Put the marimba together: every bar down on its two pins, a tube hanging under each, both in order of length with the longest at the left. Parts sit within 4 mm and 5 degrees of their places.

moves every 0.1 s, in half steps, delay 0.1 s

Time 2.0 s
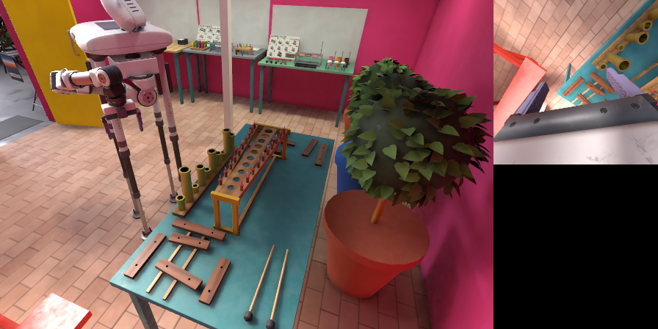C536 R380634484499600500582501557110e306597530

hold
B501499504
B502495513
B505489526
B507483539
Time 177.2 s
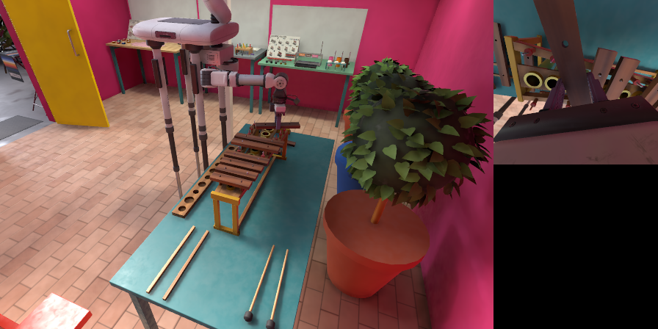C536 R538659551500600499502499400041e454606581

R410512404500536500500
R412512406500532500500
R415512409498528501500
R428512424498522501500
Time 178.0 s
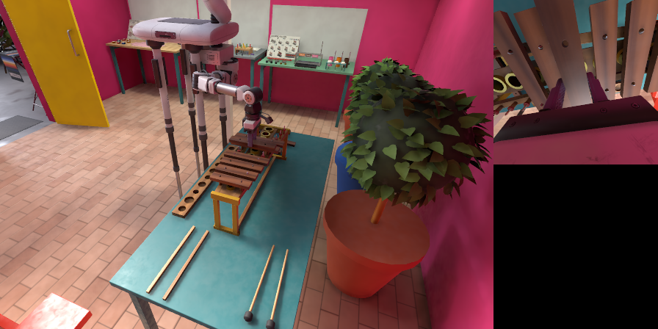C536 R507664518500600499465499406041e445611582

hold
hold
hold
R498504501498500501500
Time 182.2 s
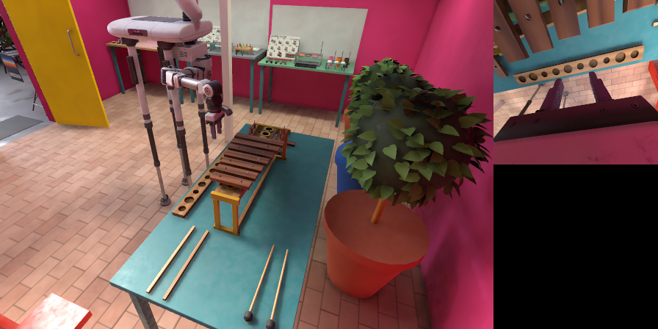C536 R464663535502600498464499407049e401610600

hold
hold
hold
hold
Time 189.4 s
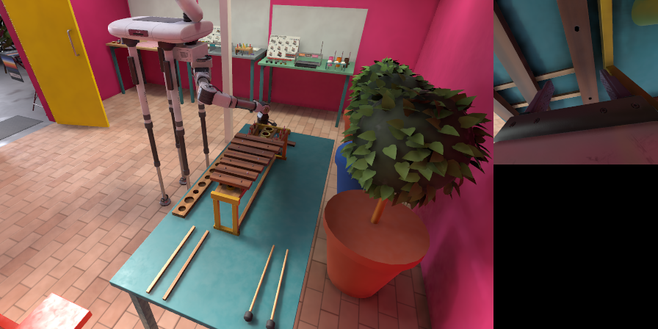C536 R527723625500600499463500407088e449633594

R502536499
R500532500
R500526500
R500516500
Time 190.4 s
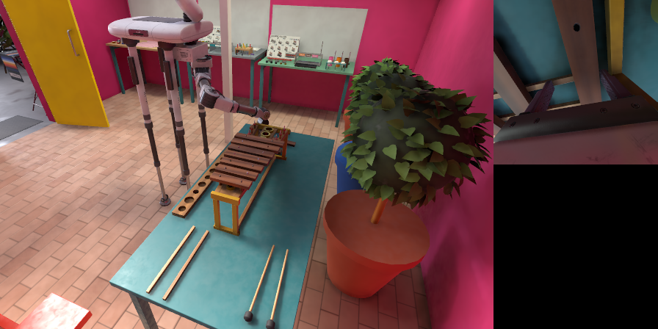C536 R527732625499600499463499407088e452638595

R500500500500500500460
R500500500500500500460
hold
hold
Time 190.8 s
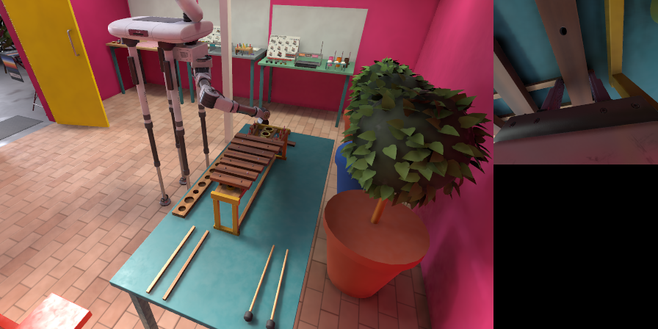C536 R527732624499600499463499407042e451638595

hold
hold
R500478500
R500454500
R500420500
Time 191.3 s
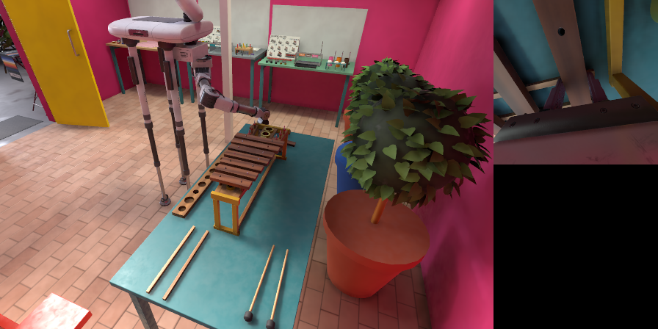C536 R527731625499600499463499407042e451637595

R500394500
R499376496
R500368494
R501366487
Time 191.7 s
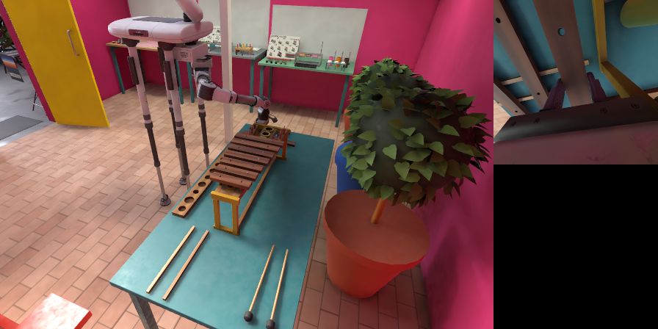C536 R527711624499600499463498407042e448625594

R499366482e476440504
R499372471e472446505
R497382459500498500500
R495400437
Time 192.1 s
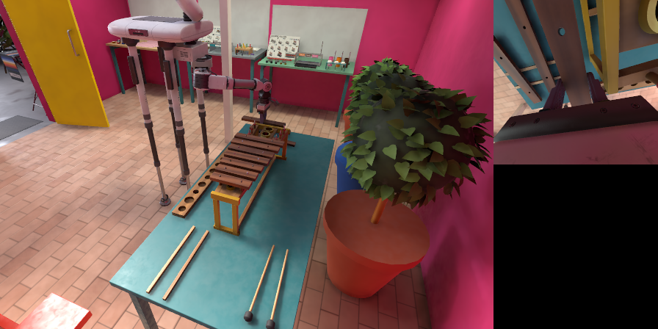C536 R527684620499600499463498407042e443612595

R496418414
R496442391502500499500
R494460377
R494478369
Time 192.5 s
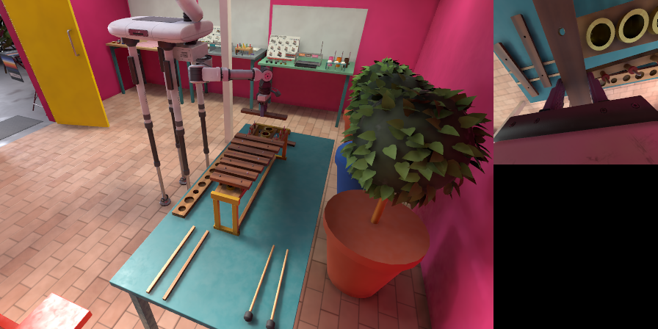C536 R526666604499600499464499407042e437606596

R493490367498498501500
R492496370
R493498375
R495500396
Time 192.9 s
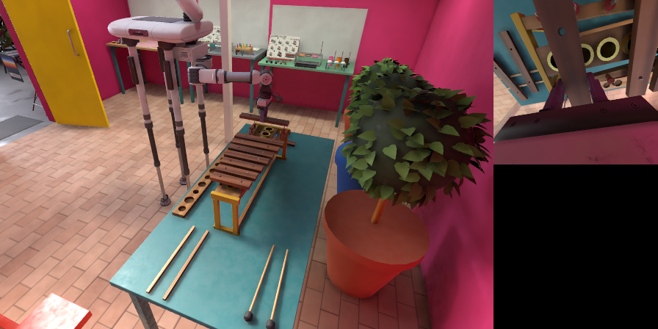C536 R524663577499600500465500406042e438608596

R498504422499500498500
R500514452
R500522475
R500516492498500501500
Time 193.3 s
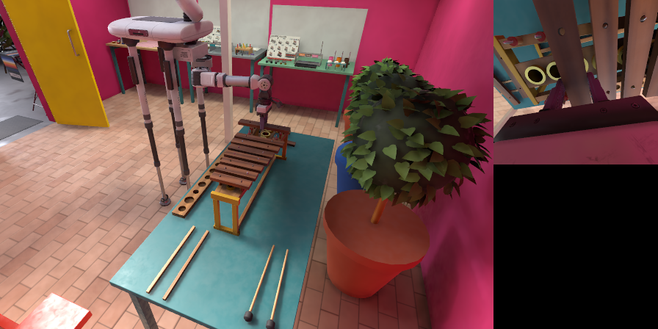C536 R523663560500600500465500406042e442611595

R499506498
hold
hold
R497506503
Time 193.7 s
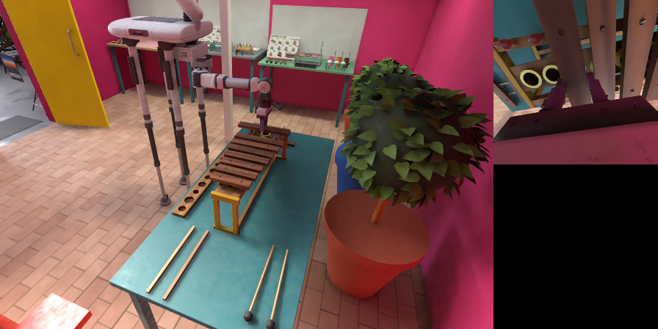C536 R523666558500600499465499406042e442612595

R495514503
R494520502
R496520501499500498500
R498522501
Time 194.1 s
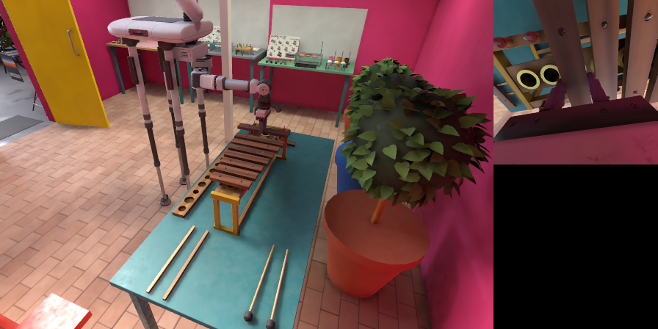C536 R522669559500600499465499406042e441613595

R500522500
R500524500
R500524500
R500516500
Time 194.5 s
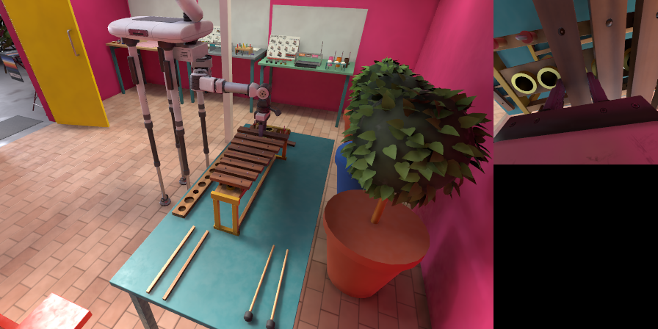C536 R522674559501600499465499406042e440615594

hold
hold
R500500500500500500514
R500500500500500500508
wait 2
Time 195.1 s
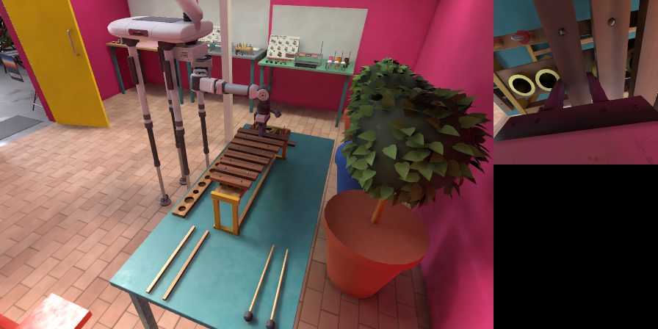C536 R522675559500600499465499406042e440616594

hold
hold
R500498500
R500484500
R501470502
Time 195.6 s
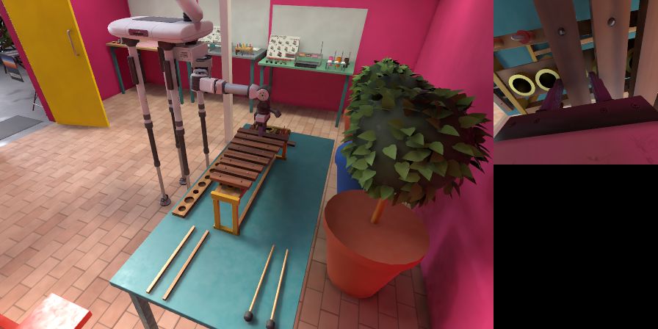C536 R522675559500600499465499406050e440616594

R503466510
R505472519500500500515
R511482542
R518492566
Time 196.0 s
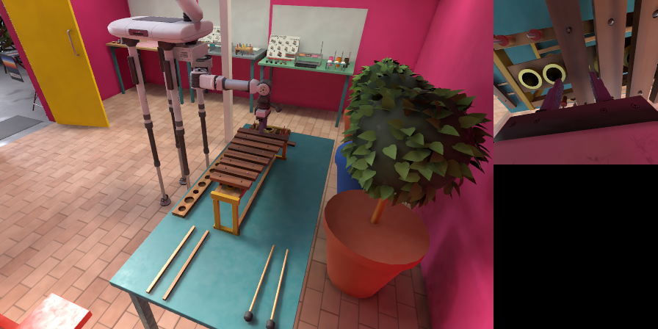C536 R523669562500600499465499406051e440613595

R525500593
R530504612
R533506622
R533510624
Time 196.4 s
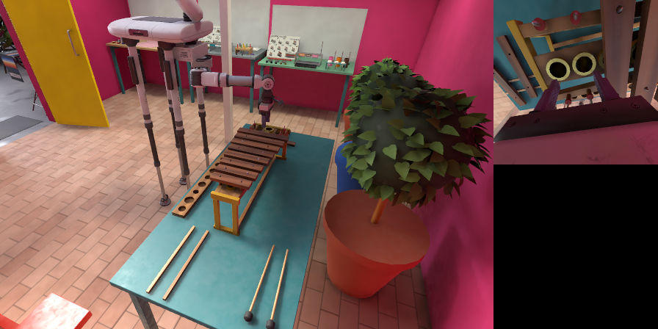C536 R528669582500600499465499406065e440610595

R533518622
R534530619
R533544615
R530556612501498502500
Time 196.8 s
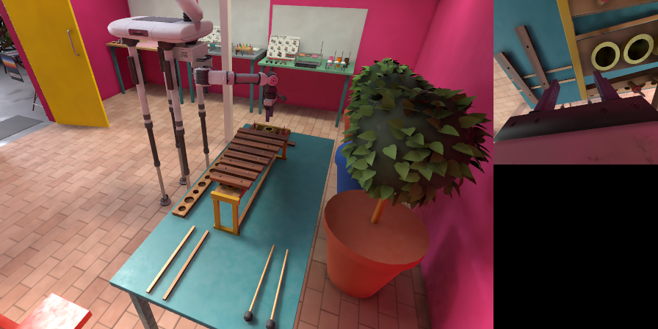C536 R536673607500600499465499406065e446609596

R529566606e555534506
R527576600e560540509
R525588593
R523594585
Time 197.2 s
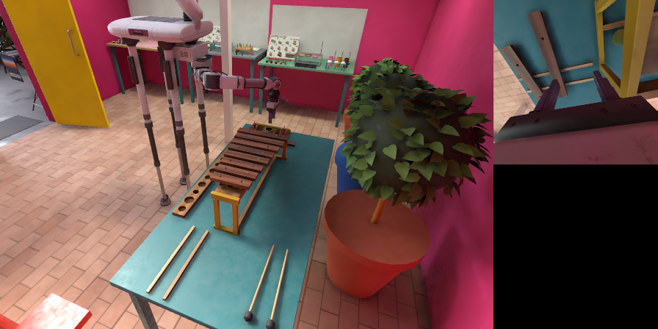C536 R542688628499600499465499406065e458615598

R521600579
R520602573
R516600560
R511592547
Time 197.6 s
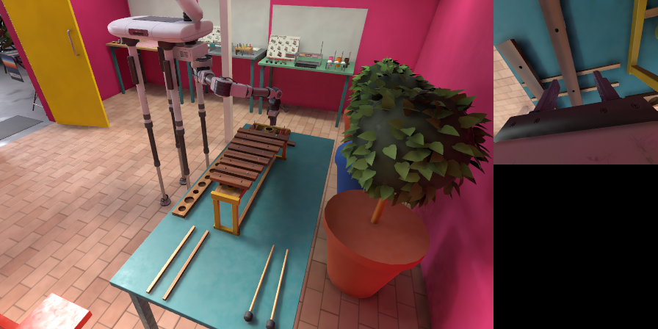C536 R546709644499600499466499406065e470625602

R505572526
R503550510
R501524502
hold
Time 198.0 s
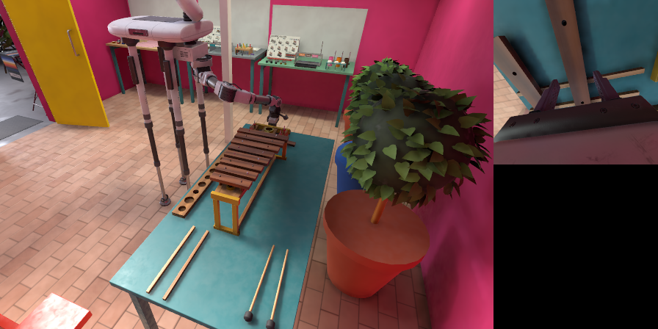C536 R547723649499600499466499406065e476633605

hold
R501512498502502506500
R503526497505504511500
R504536499505502511500
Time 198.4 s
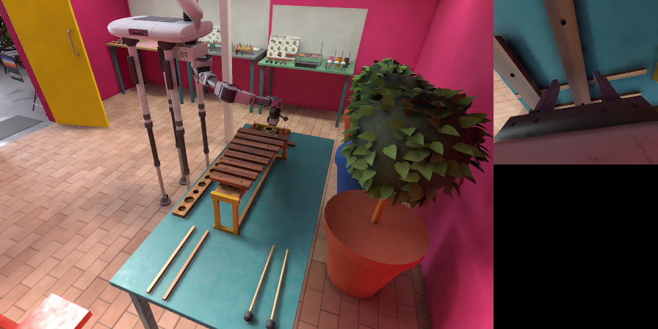C536 R547724649497600500465499406065e477635605

R502538499502502508500
R500532500
R500524500
R500514500
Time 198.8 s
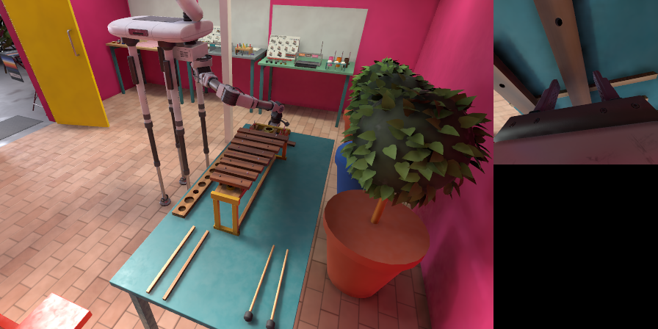C536 R548731649492600502464499407065e480639608

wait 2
R500498500500500500464
hold
R500500500
hold
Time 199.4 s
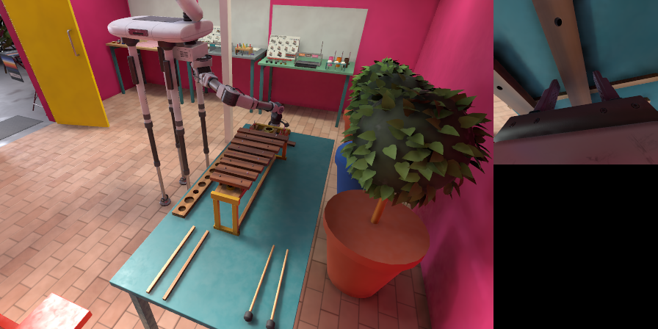C536 R548732649493600502464499407065e480640608

hold
hold
hold
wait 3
R500480500
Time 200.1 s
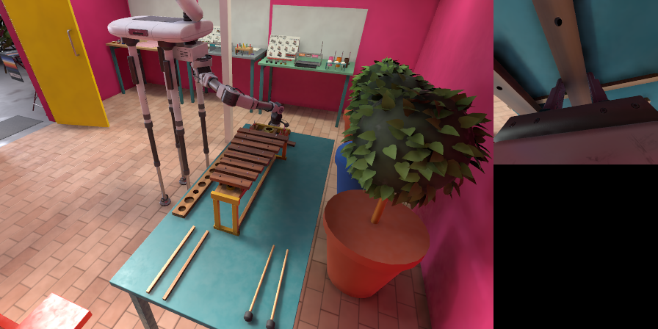C536 R548732649493600502464499407042e480640608

R499458498
R496436485
R493422467
R488408449
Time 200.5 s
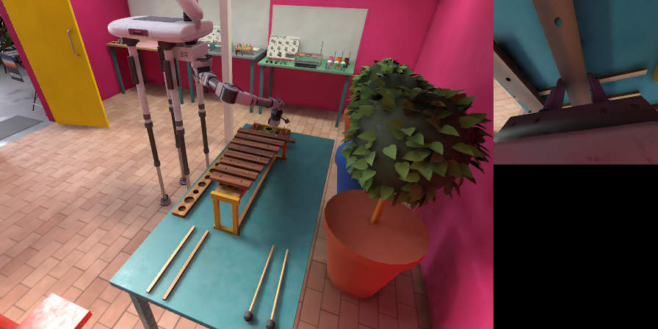C536 R547723647493600501464499407042e478636606

R488396441499500498500e454448475
R485392436
R484392432499498498500
R485394429499498498500
